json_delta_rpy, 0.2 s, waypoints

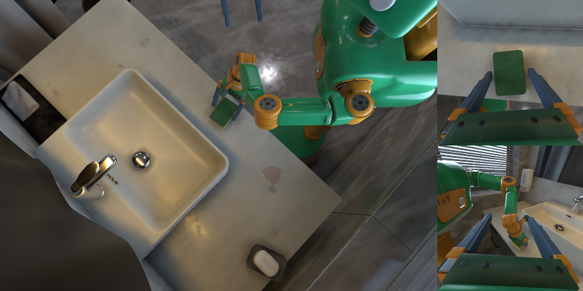R 347 -91 305, -14 97 -17, 99 14 -2, 80. L 401 90 31, 27 38 -88, 80 -59 -1, 80. Camera 414 422 1109, 1 -19 -98, -100 1 -1

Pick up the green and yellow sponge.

{"right": {"position": {"x": 0.1, "y": -0.4, "z": -0.1}, "rotation": {"roll": 0.0, "pitch": -0.1, "yaw": 0.0}}, "left": {"position": {"x": -0.1, "y": 2.1, "z": -0.1}, "rotation": {"roll": 0.2, "pitch": 0.0, "yaw": 0.7}}}
